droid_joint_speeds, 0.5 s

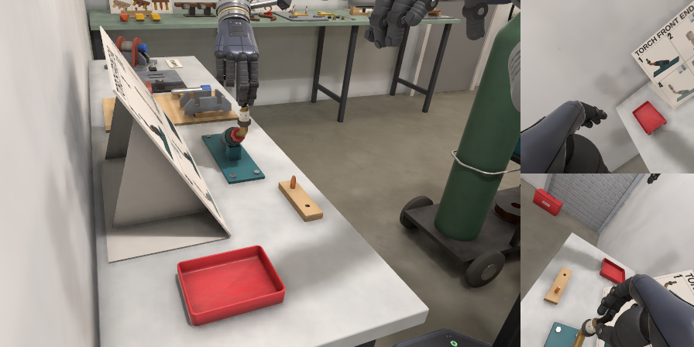R joints 45 84 -81 36 122 -90 -89, 589 -332 172, 2 8 -100, 17 98 9, 9, tips 15 35 125, 24 59 125, 7 59 126, -10 41 65, -22 39 60. L joints -44 74 23 89 -45 -115 -6, 520 31 360, 0 0 -100, -100 0 0, 96, tips 15 12 123, 21 -106 124, 4 -106 125, -13 -107 122, -28 -104 102. Torso joints 656. Base. Camera 812 355 421, -31 -81 -50, -94 33 5

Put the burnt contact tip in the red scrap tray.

[0.00, 0.01, 0.00, 0.00, 0.00, -0.01, 0.01, 1.00, 0.000, 0.005, 0.000, 0.001, -0.014, 0.000, 0.000, -0.012, 0.000, 0.000, 0.000, 0.000, 0.000, 0.000, 0.000, 0.00, 0.00, 0.00, 0.00, 0.00, 0.00, 0.00, 0.00, 0.000, 0.000, 0.000, 0.000, 0.000, 0.000, 0.000, 0.000, 0.000, 0.000, 0.000, 0.000, 0.000, 0.000, 0.000, 0.000, 0.000, 0.000, 0.000]
